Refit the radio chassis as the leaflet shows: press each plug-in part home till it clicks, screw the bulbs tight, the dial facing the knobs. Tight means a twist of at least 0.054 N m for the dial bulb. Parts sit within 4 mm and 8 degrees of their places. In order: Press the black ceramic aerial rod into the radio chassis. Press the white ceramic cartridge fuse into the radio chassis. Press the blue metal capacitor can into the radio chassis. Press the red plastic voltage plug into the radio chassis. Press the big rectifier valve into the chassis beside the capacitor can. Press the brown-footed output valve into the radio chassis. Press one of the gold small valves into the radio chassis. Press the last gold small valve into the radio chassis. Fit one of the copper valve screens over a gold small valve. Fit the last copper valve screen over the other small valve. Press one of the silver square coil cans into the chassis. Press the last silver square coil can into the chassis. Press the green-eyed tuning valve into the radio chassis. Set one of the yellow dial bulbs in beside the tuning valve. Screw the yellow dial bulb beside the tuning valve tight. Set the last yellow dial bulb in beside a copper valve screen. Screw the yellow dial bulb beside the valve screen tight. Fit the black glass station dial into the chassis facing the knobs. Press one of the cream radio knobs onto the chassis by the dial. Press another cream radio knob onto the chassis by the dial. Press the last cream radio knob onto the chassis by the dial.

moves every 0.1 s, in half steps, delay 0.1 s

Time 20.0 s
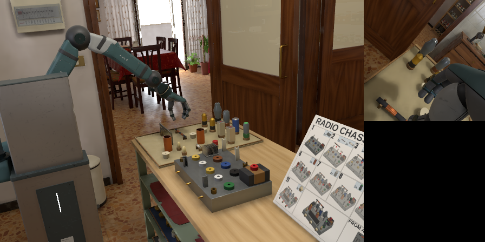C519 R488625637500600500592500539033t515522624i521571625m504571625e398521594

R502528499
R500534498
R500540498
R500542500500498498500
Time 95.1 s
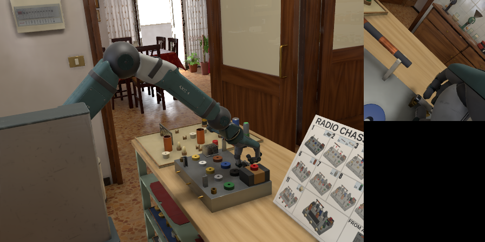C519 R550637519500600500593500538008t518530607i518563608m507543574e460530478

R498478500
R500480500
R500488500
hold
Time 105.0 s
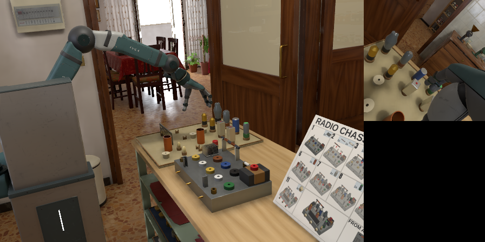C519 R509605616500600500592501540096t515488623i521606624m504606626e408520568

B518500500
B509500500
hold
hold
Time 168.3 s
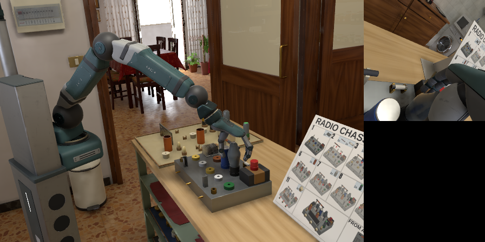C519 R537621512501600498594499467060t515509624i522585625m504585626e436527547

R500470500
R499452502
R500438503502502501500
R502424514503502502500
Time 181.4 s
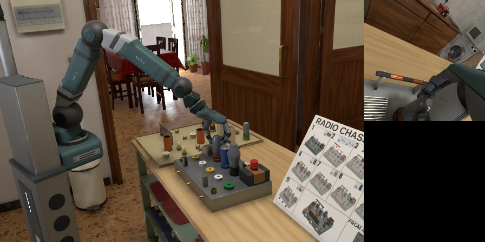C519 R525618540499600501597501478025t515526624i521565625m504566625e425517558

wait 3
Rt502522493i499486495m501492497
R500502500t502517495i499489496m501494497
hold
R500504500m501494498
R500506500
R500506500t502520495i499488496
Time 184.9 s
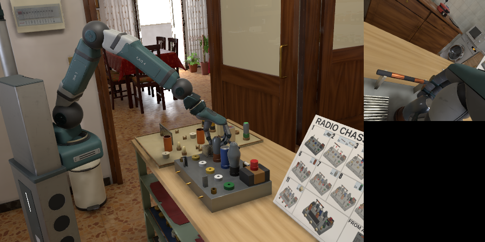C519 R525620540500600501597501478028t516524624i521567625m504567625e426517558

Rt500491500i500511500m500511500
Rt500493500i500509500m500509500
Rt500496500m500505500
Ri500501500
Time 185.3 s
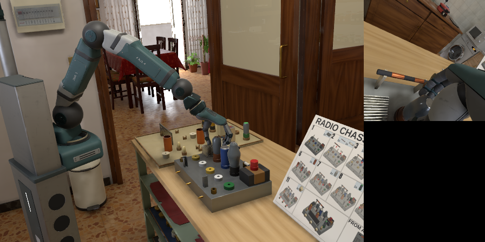C519 R525620540500600501597501478046t516516624i521577625m504577625e426517558

hold
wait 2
R500486500
R500468500
R500452500
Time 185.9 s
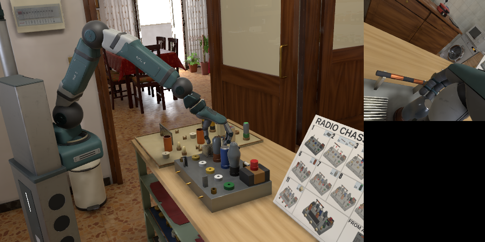C519 R525617540500600501597501478046t516516624i521577625m504578625e424516558

R500440503498498499500
R501438523498492499500
R501442550498488499500
R504464574500484500500
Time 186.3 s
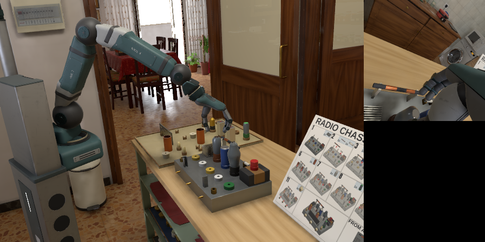C519 R526604545501600500598499483046t516516624i521577625m504578625e418513560

R506486592500482500500
R507498598500482500500
R502500597502482501500
R501500599502480501500
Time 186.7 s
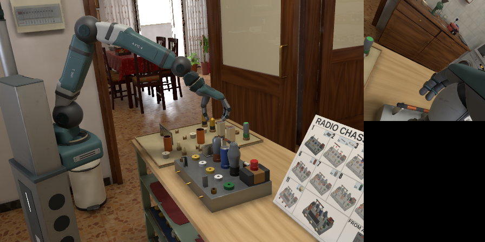C519 R526602565500600500600500496046t516516624i521577625m504578625e418512565

R500500600500480500500
R500502603500480500500
R500500603500480500500
R502500604500482500500
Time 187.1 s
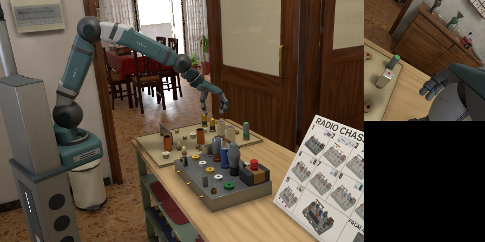C519 R527602585500600499599500511046t516516624i521577625m504578625e419513570

R502500604502482501500
R502500604502482501500
R500500603501482498500
R502500604501482498500
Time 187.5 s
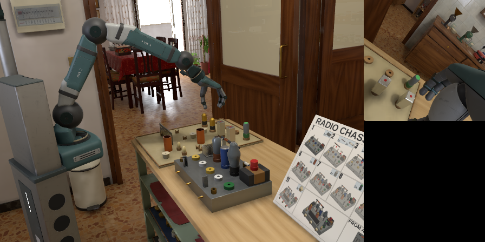C519 R527603607500600500597500525046t516516624i521577625m504578625e422515576

R502500604501482498500
R503502603500484500500
R502502597500484500500
R502510594500486500500
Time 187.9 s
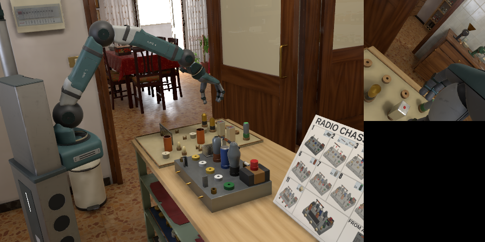C519 R528603628500600499593500537046t516516624i521577625m504578625e426519584

R501524592501486498500
R500550576501488498500
R499572553500492500500
R498576530
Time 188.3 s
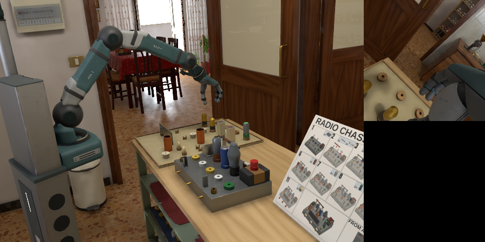C519 R528613644500600499589501545046t516516624i521577625m504578625e432525591

R498568513
R498552503501500498500
R497538500
R498522499
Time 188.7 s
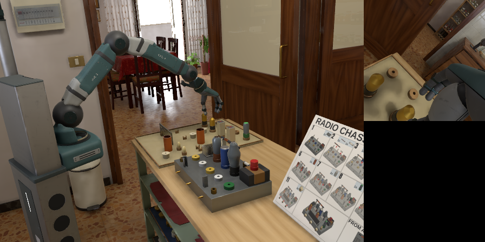C519 R528625645500600500589500546046t516516624i521577625m504578625e436529594

hold
hold
hold
R500508503
R501516506
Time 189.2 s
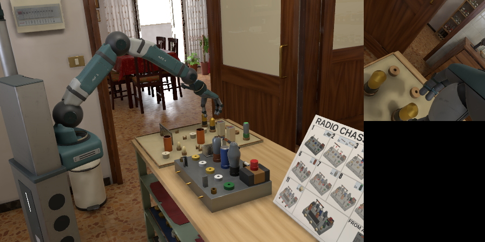C519 R528626645500600500589500546046t516516624i521577625m504578625e436529594

R502520504
R500520500
R498518499
R500518500
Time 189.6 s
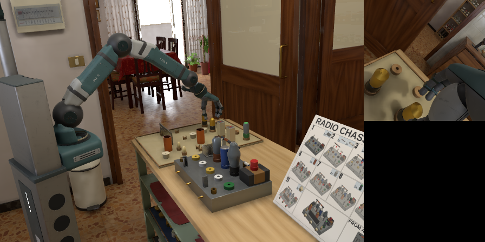C519 R528630646500600500589500546046t516516624i521577625m504578625e438531595

R502520501
R500518500
R500510500
hold
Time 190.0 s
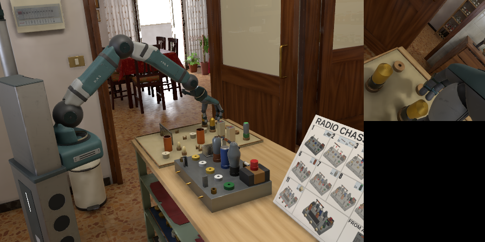C519 R528634646500600500589500546046t516516624i521577625m504578625e439533596

R500500500
hold
Rt499505500i500495500m500495500
hold
Rt500505500i500495500m500495500
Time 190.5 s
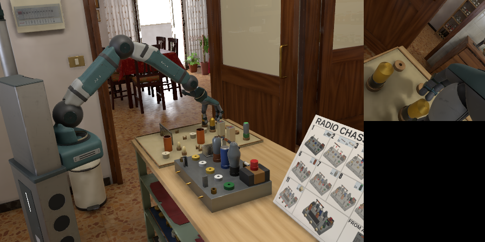C519 R528634646500600500589500546039t515519624i521573625m504574625e439533596

Rt500504500i500495500m500495500
Rt500504500i500495500m500495500
Rt500504500i500495500m500495500
Rt500504500i500495500m500495500
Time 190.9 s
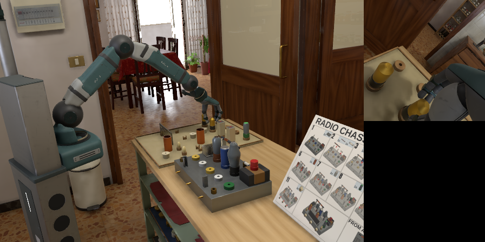C519 R528634646500600500589500546029t515524624i521568625m504568625e439533596

Rt500504500i500495500m500495500
Rt500504500i500495500m500495500
Rt500505500i500495500m500495500
Rt500501500i500499500m500499500
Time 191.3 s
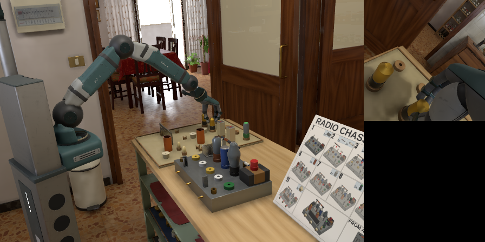C519 R528634646500600500589500546021t515527625i521562626m504563626e439533596

Rt501509498i500495498m500498499
Rt501518494i499490496m500495497
Rt502524492i499486495m500492497
Rt501516495i499490497m500495498
Rt501514496
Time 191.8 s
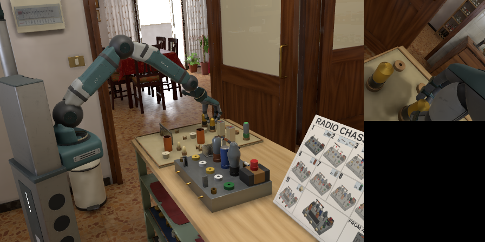C519 R528634646500600500589500546017t515530624i521561625m504563625e439533596

R500492500
R500486500
R500482500
R500484500
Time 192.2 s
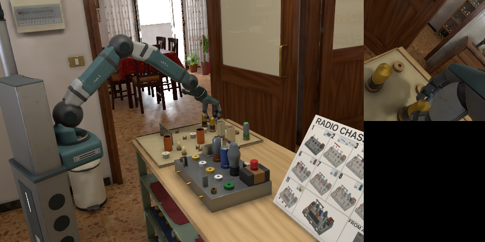C519 R528632646500600500589500546018t515529624i521562625m503563625e438532595

R499484502
R499484502
hold
hold
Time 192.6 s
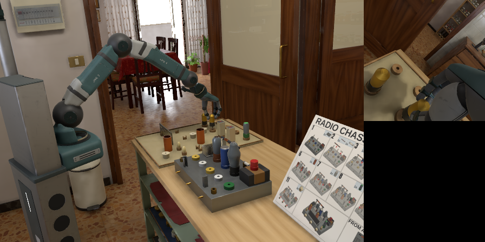C519 R528629646500600500589500546018t515529624i521562625m503563625e437531595

R500500500
hold
R498496499
R500486500
R501472498
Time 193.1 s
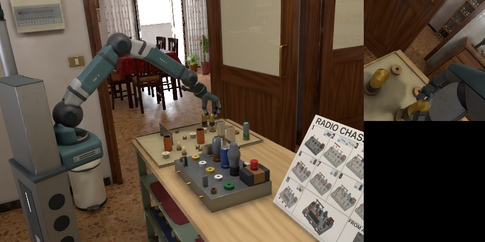C519 R528628646500600500589500546018t515529624i521562625m503563625e437530594

R500454497
R498436499
R499416502
R500402497
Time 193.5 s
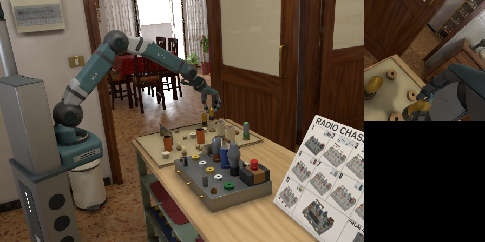C519 R528617646500600500589500546018t515529624i521561625m503563625e432526592

R498404479500502500500
R496416458499506502500
R494446432499510502500
R494472412500514500500t500515495m501493497
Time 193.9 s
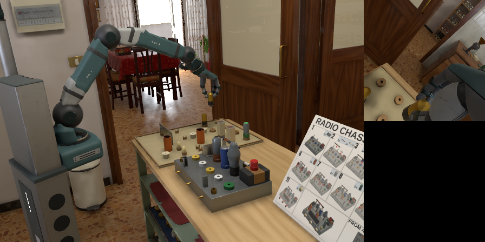C519 R527597640500600500590500543018t515529624i521561625m503563625e426519586

R491490403500516500500t500514496
R491496398500516500500t500516495i499489496
R494502398499518502500t501519494i499488496
R494502398499518502500t502521493i499486495m501492497
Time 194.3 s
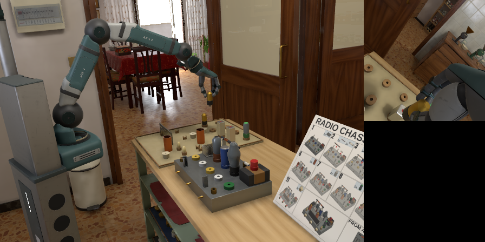C519 R525595619500600500595500532018t515529624i521561625m504563625e419514578

R492502397499518502500
R491500395500518500500i499487495
R494498395500518500500m500492496
R492498397499518502500
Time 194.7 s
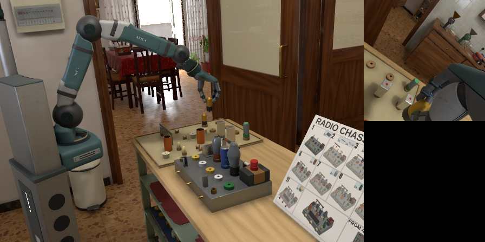C519 R523596598500600501598500518017t515529624i521561625m504563625e414511572

R492498397499520502500
R492500394500520500500
R490498393498520499500
R490498393500520500500
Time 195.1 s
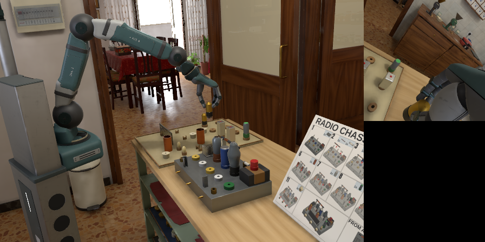C519 R522596576500600500600500503017t515529624i521561625m504563625e411510567

R492496394500520500500
R495498393499520502500
R495498393499520502500
R493498392500522500500
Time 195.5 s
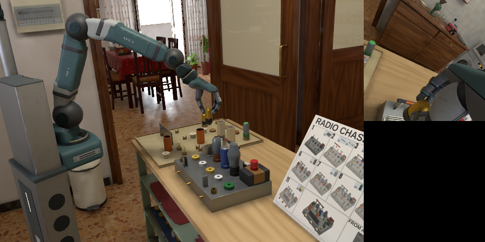C519 R520595554500600500599500488017t515529624i521561625m504563625e410509563

R490500393498522499500
R486504395498520499500
R487512398497518500500
R488522403499518502500
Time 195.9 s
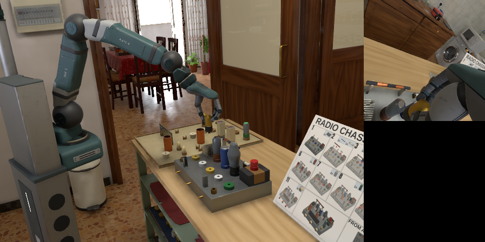C519 R518596533500600500596500473017t515529624i521561625m504563625e411510558

R492550425500514500500
R494576449498510499500
R497582473
R499574487500502500500
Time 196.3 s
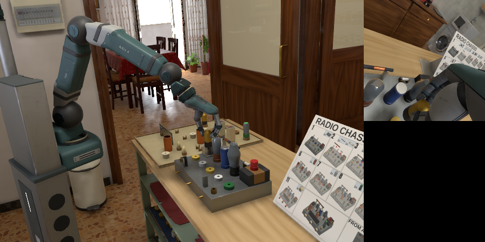C519 R517608519500600500593500464017t515529624i521561625m504563625e417513553

R498556496t502518494i500489496m501493497
R498538499t501514496i500492497m501495498
R498518499
hold
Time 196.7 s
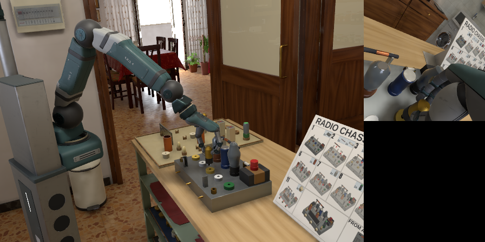C519 R516619518500600500593501463017t515529624i522561625m504563625e421515552

Rm500494498
hold
hold
R500502500
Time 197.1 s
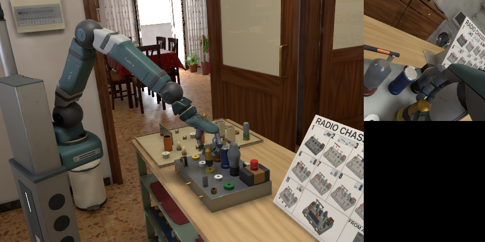C519 R516619518500600500593500463017t515529624i522561625m504563625e421515552

R502504501
R502506501
R503508500
R501506498
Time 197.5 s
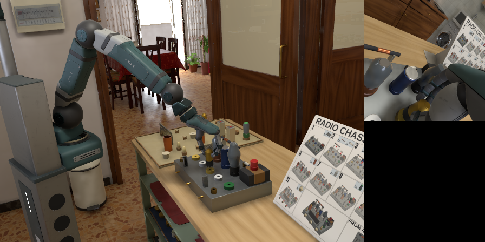C519 R517620518500600500593500463017t515529624i522561625m504563625e422516551

R500504500
R500504500
R500504500
R500504500
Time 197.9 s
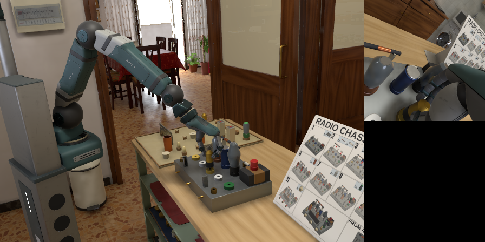C519 R517621518500600500593500463017t515529624i522561625m504563625e423516551

R497504500
R497504500
R500506500
R500506500
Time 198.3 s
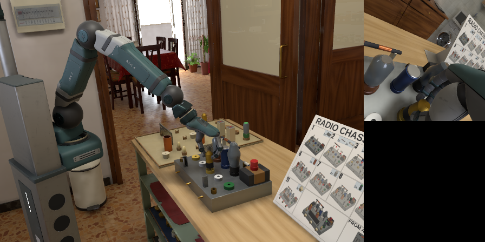C519 R517622518500600500593500463017t515529624i522561625m504563625e423516551

R500508500t502516495i499490496m501493497
R500508500t503519494i499488496m501492497
R500508500t503521493i499487496
R500500500
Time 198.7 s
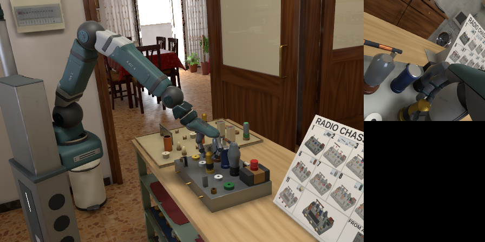C519 R517622518500600500593500463017t515530624i522560625m504563625e423517551

hold
Ri498487495m500491497
hold
hold
hold
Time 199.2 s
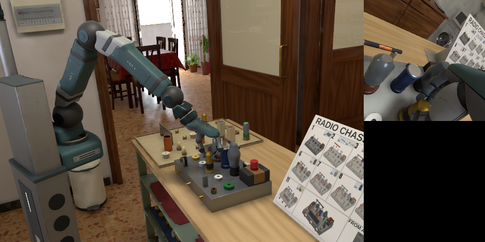C519 R517622518500600500593500463017t515529624i521560625m503562625e423517551

Rt502516495i500491496m501494497
Rt502514496i500492497m501494498
R498502499
R500504500t501514496
R500506500i499491497
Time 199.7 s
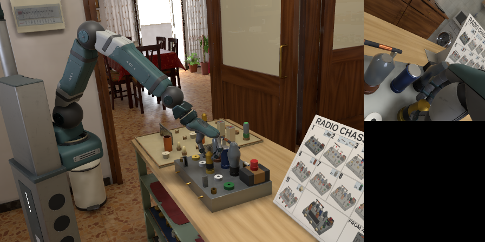C519 R517622518500600500593500463017t516529624i521561625m504563625e423517551

R500508500t501517495i499489497m501493497
Rt501520494i499488496m501492497
R500510500t501521493i499487495
R499510502
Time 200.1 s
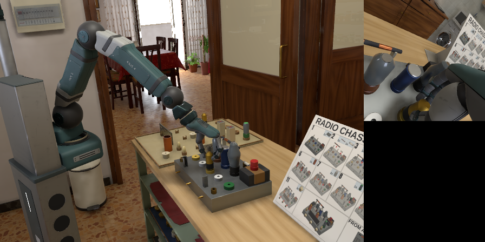C519 R517623518500600500593500463017t515529624i521560625m504563625e423517551

R499510502t502521493
hold
R500512500
R500514500
R499514502
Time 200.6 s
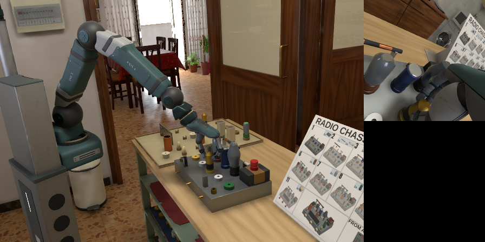C519 R517623518500600500593500463017t515529624i521560624m504563625e424517551

R499512502
R500512500
hold
R498512499
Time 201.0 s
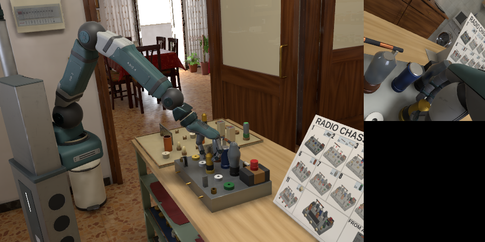C519 R517624518500600500593500463017t515529624i521560624m504562625e424517551

hold
hold
R498506499
R498500499
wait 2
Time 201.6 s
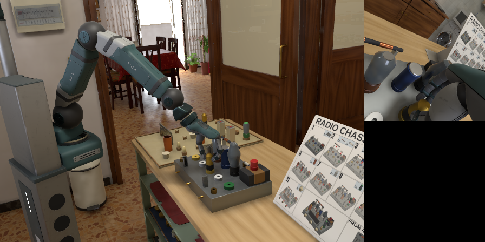C519 R517624518500600500593500463017t515529624i522560625m504563625e424517551

Rt501516495i499491497m500494497
Rt500505499i500497499m500498499
Rt500499500i500501500m500501500
Rt500497500i500503500m500503500
Rt500495500i500505500m500505500
R500500500t500488500i499514500m500513500
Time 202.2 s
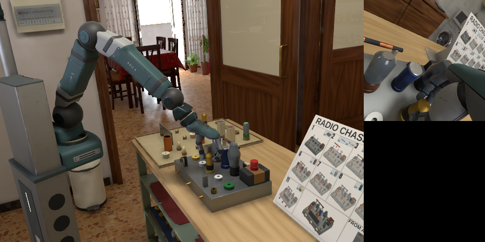C519 R517624518500600500593500463024t515526624i522564625m504566625e424517551

Rt500491500i499514500m500510500
Ri499508500
R500500500t500499500
hold
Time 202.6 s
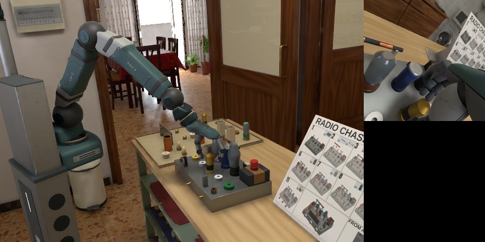C519 R517624518500600500593500463043t515518624i521576625m504576625e424517551

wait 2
R500486500
R500468500
R498448499
R498434503
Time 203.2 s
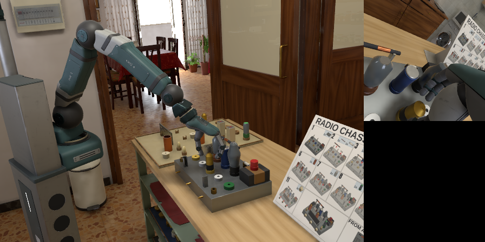C519 R517617518500600500593500463043t515518624i521576625m504576625e421515552

R500428524500496500500
R501430550500490500500
R503456576500484500500
R505486594500480500500
